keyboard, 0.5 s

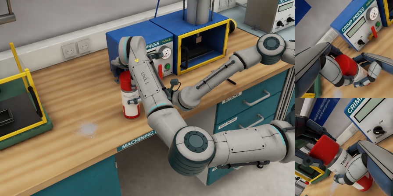R -102 640 853, -93 5 -36, -36 0 93, 54, tips 14 9 123, 21 79 123, 4 77 123, -12 79 120, -29 80 107. L -90 572 853, -4 100 9, 36 9 -93, 58, tips 16 -11 123, 21 -84 123, 3 -84 123, -12 -78 120, -28 -80 106. Camera 731, -3 61 79, 100 5 0

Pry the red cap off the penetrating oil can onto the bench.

R> x15 L> d1 r3 s1 i3 j1 x15 thumb -1 0 0 index 0 1 0 middle 1 0 -1
